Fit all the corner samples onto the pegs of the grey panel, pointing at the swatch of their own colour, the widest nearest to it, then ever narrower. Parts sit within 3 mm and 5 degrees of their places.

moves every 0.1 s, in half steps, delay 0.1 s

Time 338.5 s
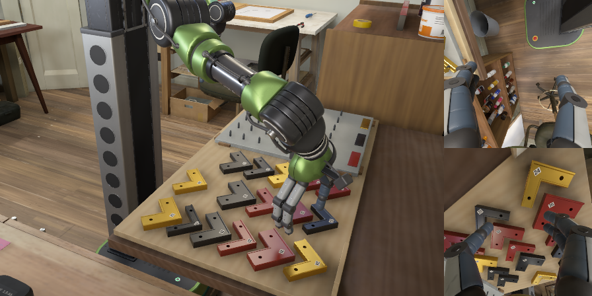C528 R544613396500600500422500437084t500449645i512550647m488551647e481536452 L500614594520596481424527559126t500575645i512426647m488426647e434532642

Re497546507 L498538501e500540500
Re496550505 L498542501e500544500
Re498554504 L499546503e500548500
Re498554504 L499548503e500550500
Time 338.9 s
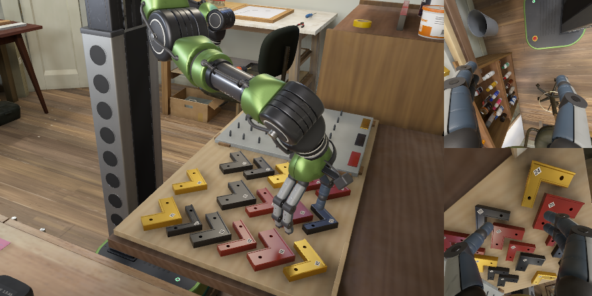C528 R545613396500600500422500437084t500449645i512550647m488551647e480544454 L500620593519596481424527559126t500575645i512426647m488426647e434539642

Re499554503 L498552501e500552500
Re498554501 L498554501e500552500
Re500552500 L497556502e500552500
Re502550499 L499556503e500552500
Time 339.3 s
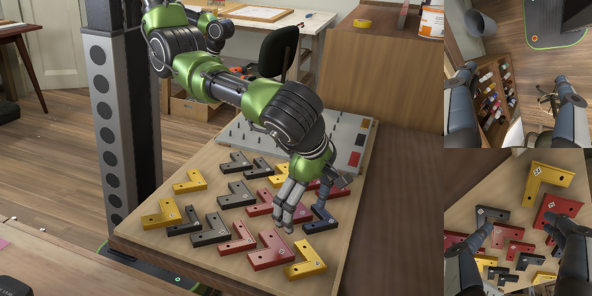C528 R545613396501600500422500437084t500449645i512550647m488551647e479553454 L500629593520596481424527559126t500575645i512426647m488426647e434547642

Re503548498 L499554503e500552500
Re502548496 L498552501e500552500
Re504548495 L498550501e500552500
Re504548495 L498546501e498552501
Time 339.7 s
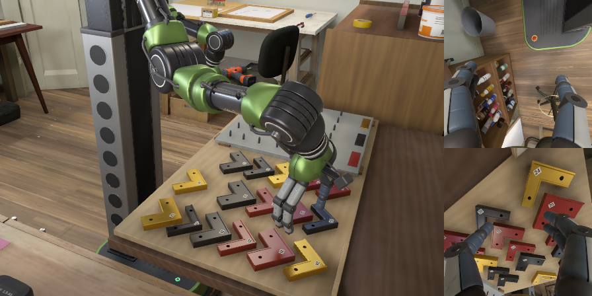C528 R545613396500600500422500437084t500449645i512550647m488551647e479562454 L500639593520596481424527559126t500575645i512426647m488426647e434556642

Re504546495 L499542503e498550501
R498500501e506540494 L499538503e498544501
Re504532495 L498534501e500538500
Re504524495 L498528501e500530500
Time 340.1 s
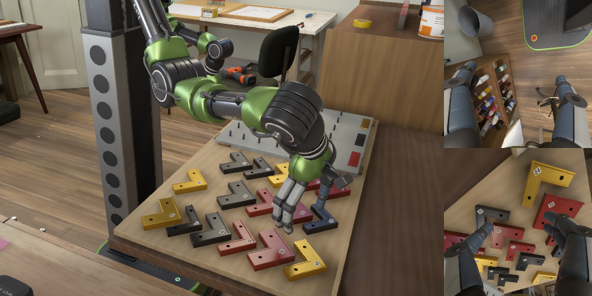C528 R544613396500600500422500437084t500449645i512550647m488551647e480570454 L500646594520596481424527559126t500575645i512426647m488426647e434565642

L498522501e500522500
L499516503e500514500
hold
hold
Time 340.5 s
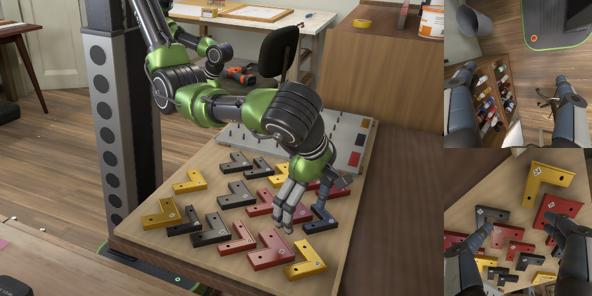C528 R545613396500600500422500437084t500449645i512550647m488551647e480573453 L499649594520596481424527559126t500575645i512426647m488426647e434569642

hold
hold
R497500485
R496498464 L498500501
R493498435
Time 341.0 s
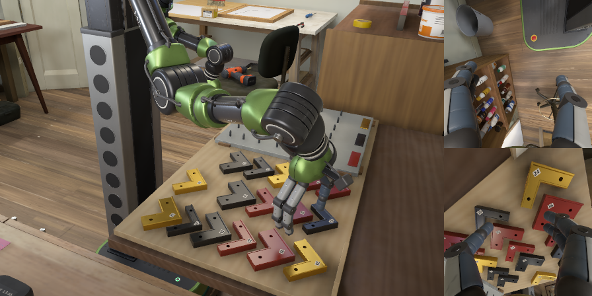C528 R544613395500600500422500437084t500449645i512550647m488551647e480573453 L500650594520596481424527559126t500575645i512426647m488426647e434569642

R492498414
R493504409501500502500
R493510416
R496518443
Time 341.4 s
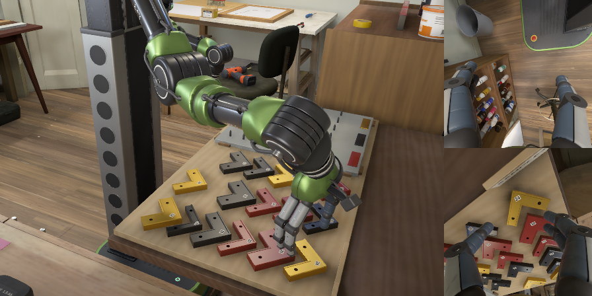C528 R544613381500600501422500437084t500449645i512550647m488551647e482564443 L499649593520596481424527559126t500575645i512426647m488426647e434569642

R495520467
R497514488497500499500
hold
hold
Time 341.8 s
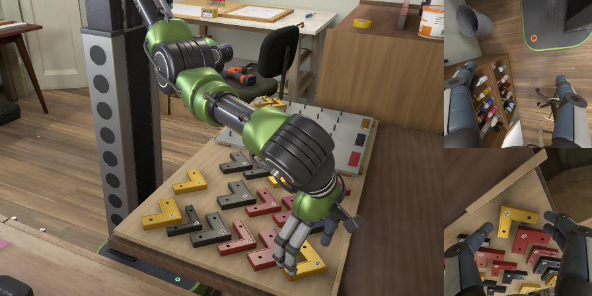C528 R543617374499600501422500437084t500449645i512550647m488551647e484555436 L499649593520596481424527559126t500575645i512426647m488426647e434569642

hold
hold
R501506502
R500512500
R498522501
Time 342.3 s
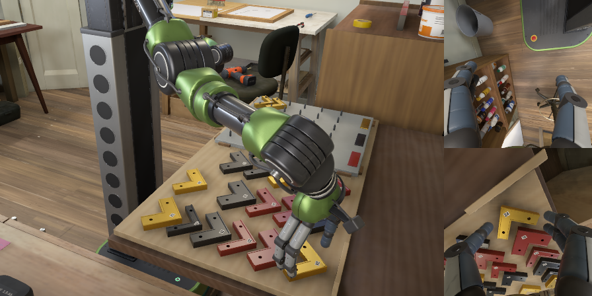C528 R543617374500600500422500437084t500449645i512550647m488551647e484556437 L499649594520596481424527559126t500575645i512426647m488426647e434569642

R497528502
R497528502
R498520501
R499510503
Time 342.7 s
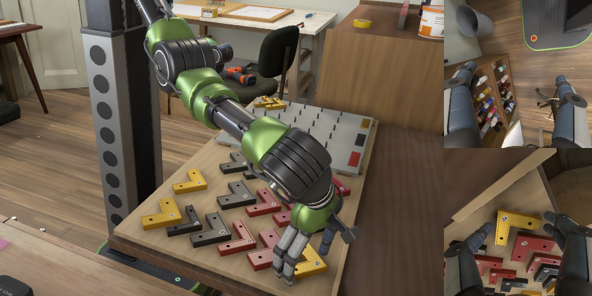C528 R543622374499600500422500437084t500449645i512550647m488551647e484555436 L499649594520596481424527559126t500575645i512426647m488426647e434569642

hold
R499500503
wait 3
Rt500506500i500495500m500492500
R498500501m500489500
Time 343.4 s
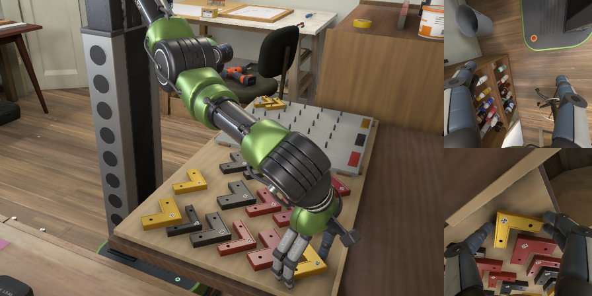C528 R543623374499600500422500437084t500449645i512550646m488551647e485554436 L499650594520596481424527559126t500575645i512426647m488426647e434569642

Rt500506500i500495500m500495500
Rt500506500i500495500m500495500
Rt500501500i500495500m500499500
Ri500495500
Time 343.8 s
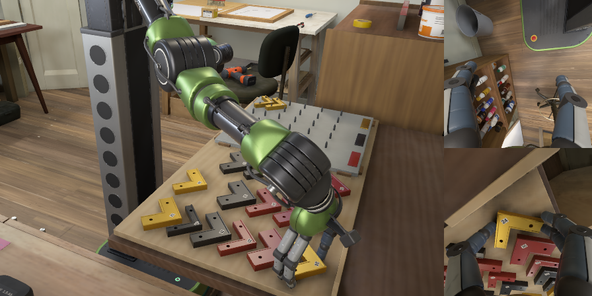C528 R543623374499600500422499437072t500455645i512544646m488545646e485554436 L499650594520596481424527559126t500575645i512426647m488426647e434569642

Rt500504500i500499500m500497500
Rt500508500i500497500m500494500
Rt500509500m500493500
R499496503i500496500m500492500
R499480503m500491499
R501462509i500496500m500491500
R502442529m500490500
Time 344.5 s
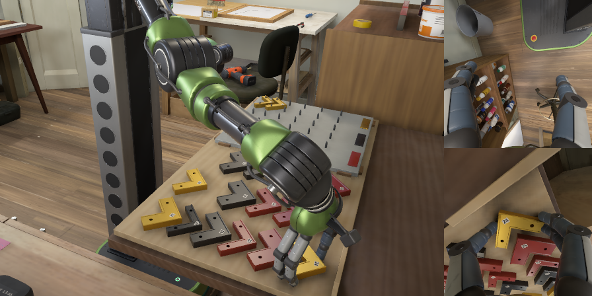C528 R543623374499600500422500437068t500458645i512541646m488545647e485554436 L499650594520596481424527559126t500575645i512426647m488426647e434569642

R504436557
R506450594
R508470622
R511488638500500500500
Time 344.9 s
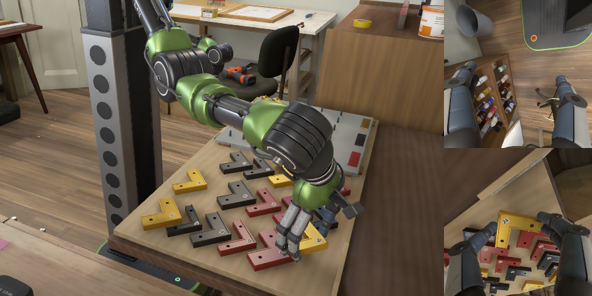C528 R544613381500600500422500437068t500458645i512539646m488545647e483563443 L499649593520596481424527559126t500575645i512426647m488426647e434569642

R515496643
R516498645
R514498646
R511498645
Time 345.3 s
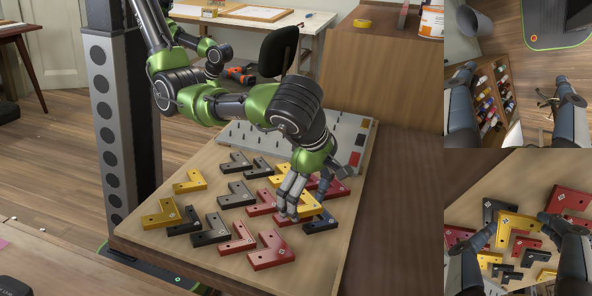C528 R547612405500600499422499437067t500458645i512539646m488545647e480577459 L499650594520596481424527559126t500575645i512426647m488426647e434569642

R510498644
R510498639
R510498639
R511498638
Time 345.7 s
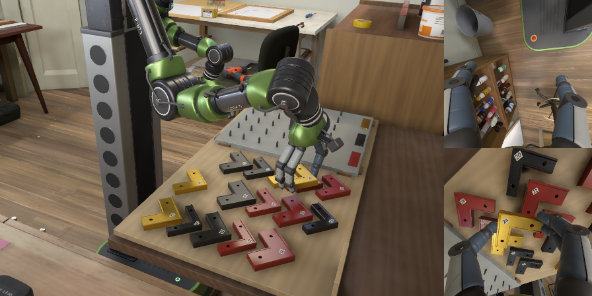C528 R549612429500600499422499437067t500458645i512539646m488545647e476586473 L499650594520596481424527559126t500575645i512426647m488426647e434569642

R513498637
R515498636
R515498636
R514496639
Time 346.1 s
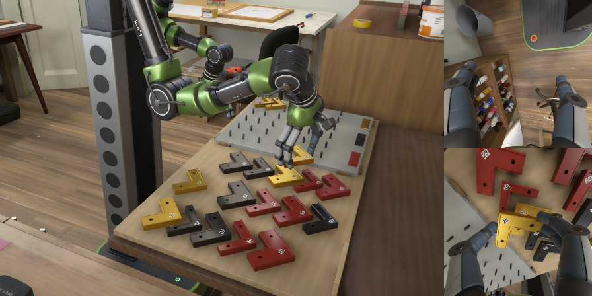C528 R552612452500600499422499437067t500458645i512539646m488545647e472591484 L499650594520596481424527559126t500575645i512426647m488426647e434569642

R514496642
R512496643
R510500644
R510500647
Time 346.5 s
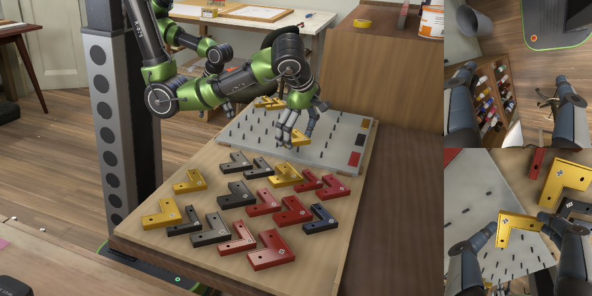C528 R554611476500600499422499437067t500458645i512539646m488545647e468593493 L499650594520596481424527559126t500575645i512426647m488426647e434569642

R511498645
R512498647
R513498644
R512498643
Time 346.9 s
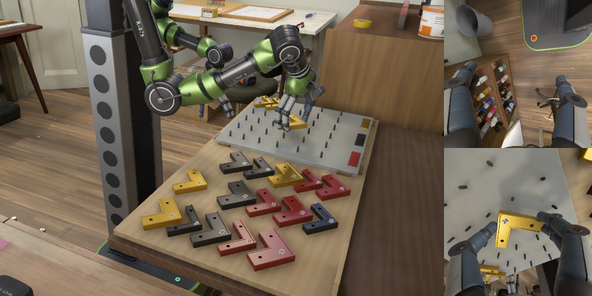C528 R557611501500600499422499437067t500458645i512539646m488545647e467594500 L499650594520596481424527559126t500575645i512426647m488426647e434569642

R510498639
R510498639
R510498637
R510500629
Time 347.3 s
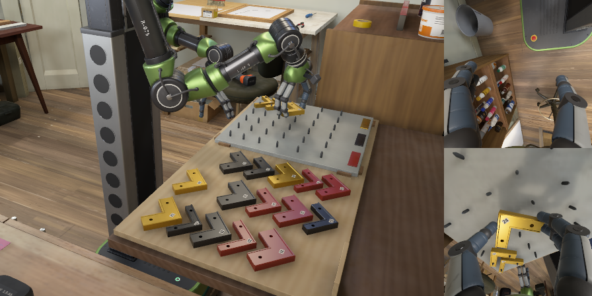C528 R559611525499600499422499437067t500458645i512539646m488545647e469593506 L499650594520596481424527559126t500575645i512426647m488426647e434569642

R508504614
R506508587
R504512557
R502510529
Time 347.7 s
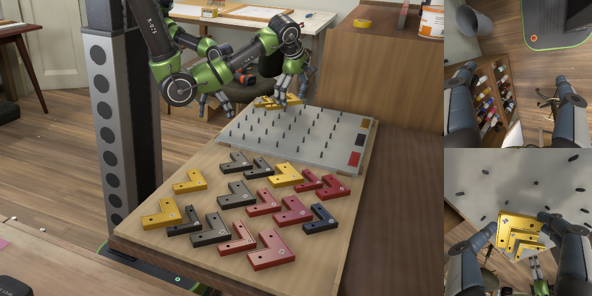C528 R561612545500600499422499437067t500458645i512539646m488545647e472592512 L500650594520596481424527559126t500575645i512426647m488426647e434569642

hold
hold
hold
hold
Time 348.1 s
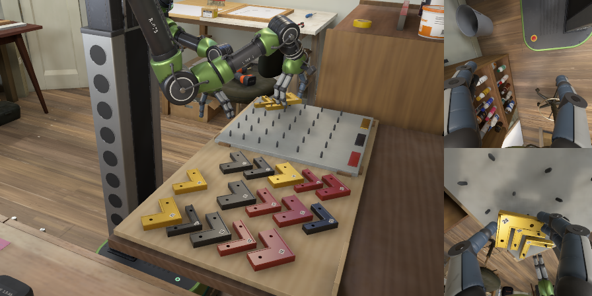C528 R562613549500600499422499437067t500458645i512539646m488545647e473592513 L499650594520596481424527559126t500575645i512426647m488426647e434569642

hold
R498498497
R497500495
hold
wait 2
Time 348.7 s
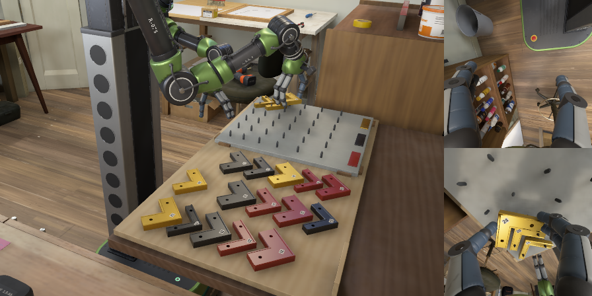C528 R561613549500600500422500437067t500458645i512539646m488545647e472592513 L499650594520596481424527559126t500575645i512426647m488426647e434569642

hold
L499496498
Re497494499 L499492498e500494500
Re494488499 L499484498e500486500
Re491480497 L499478498e499476498
Re488474496 L497472499e500470500
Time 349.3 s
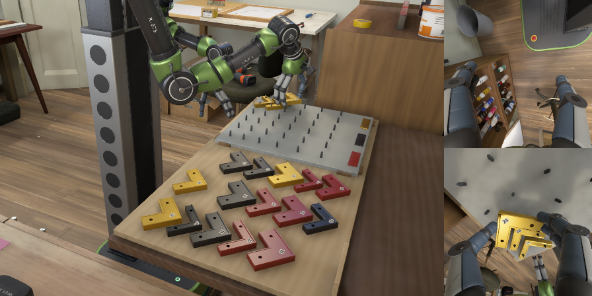C528 R561613548500600499422500437067t500458645i512539646m488545647e472591513 L500648594519596481424527559126t500575645i512426647m488426647e434568642

R497502499e488468496 L497466499e500464500
Re485464495 L497460499e500460500
Re485460495 L500454500e499454498
Ri500499500e485456495 L500450500e499452498
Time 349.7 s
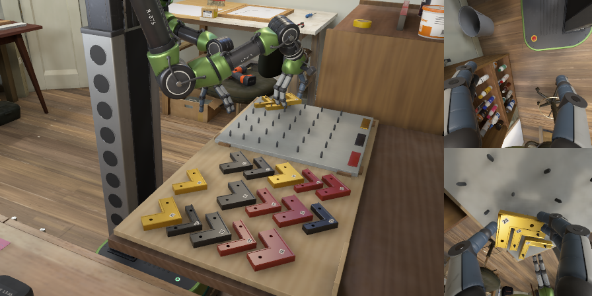C528 R561613549500600499422499437067t500458645i512539646m488545647e470586512 L499643594519596481424527559126t500575645i512426647m488426647e434563642

Re487454494 L499448498e500450500
R499500498e488452496 L499446498e501448502
Re488450496 L499444498e501446502
Re488448496 L497444499e500446500
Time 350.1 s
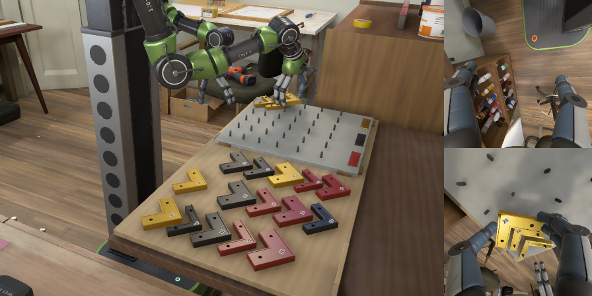C528 R561613549500600499422499437067t500458645i512539646m488545647e468578511 L500634594520596481424527559126t500575645i512426647m488426647e434554642

Re491448497 L497446499e500446500
Re491450497 L497448499e500446500
Re492450498 L499450498e500448500
R497498499e493454497 L499454498e499452498
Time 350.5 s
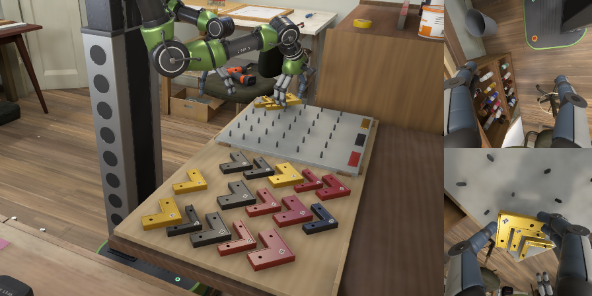C528 R561614548500600499422499437067t500458645i512539646m488545647e467570511 L499625594519596481424527559126t500575645i512426647m488426647e434545642

Re494460499 L499460498e499458498
R497498499e497466499 L499466498e499466498
Re497472499 L499470498e500472500
L500476500e500478500
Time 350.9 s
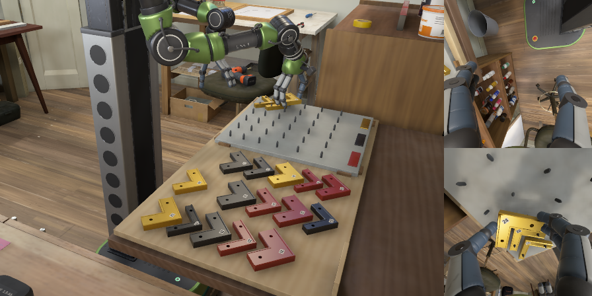C528 R561613549500600500422499437067t500458645i512539646m488545647e466562510 L499618594519596481424527559126t500575645i512426647m488426647e434538642

R499496498 L498484501e500484500
R499498498
L497496499
hold
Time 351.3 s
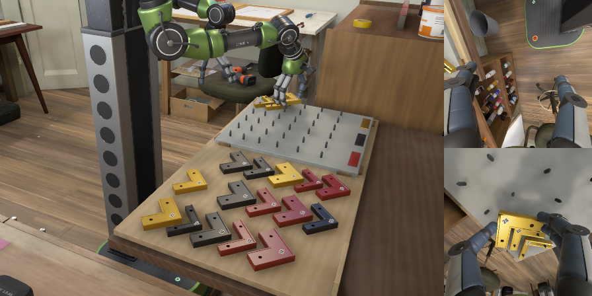C528 R561613549500600500422500437067t500458645i512539646m488545647e466559510 L500615594520596481424527559126t500575645i512426647m488426647e434534642

hold
hold
R501500502500502500500
R504504502
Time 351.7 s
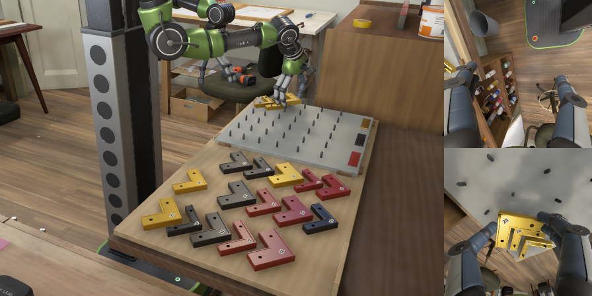C528 R561613548500600500422500437067t500458645i512539646m488545647e466559510 L499615594520596481424527559126t500575645i512426647m488426647e434534642

R502510503
R501514502
R500520500
R500522500
